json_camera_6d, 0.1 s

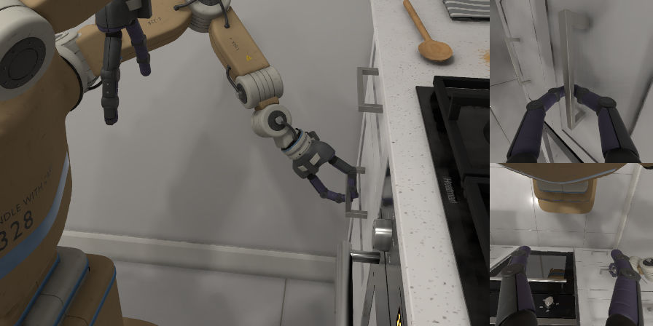R -159 -103 779, 0 84 55, 15 -54 83, 126, tips 0 -74 146, 0 74 147. L 221 65 1186, 72 63 28, 67 -56 -49, 0, tips 0 5 146, 0 -8 146. Camera 1245, 0 -84 -55
{"right": {"position": [-0.159, -0.103, 0.779], "rotation": [-0.989, -0.082, 0.124, 0.149, -0.541, 0.828], "gripper": 0.126, "thumb": [0.000, -0.074, 0.146], "index": [0.000, 0.074, 0.147]}, "left": {"position": [0.221, 0.065, 1.186], "rotation": [0.149, -0.541, 0.828, 0.674, -0.557, -0.486], "gripper": 0.000, "thumb": [0.000, 0.005, 0.146], "index": [0.000, -0.008, 0.146]}}

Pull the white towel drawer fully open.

{"right": {"position": [-0.159, -0.103, 0.779], "rotation": [-0.989, -0.082, 0.124, 0.149, -0.541, 0.828], "gripper": 0.126, "thumb": [0.000, -0.074, 0.146], "index": [0.000, 0.074, 0.147]}, "left": {"position": [0.219, 0.065, 1.186], "rotation": [0.150, -0.541, 0.827, 0.673, -0.557, -0.486], "gripper": 0.001, "thumb": [0.000, -0.021, 0.129], "index": [0.000, 0.027, 0.121]}}
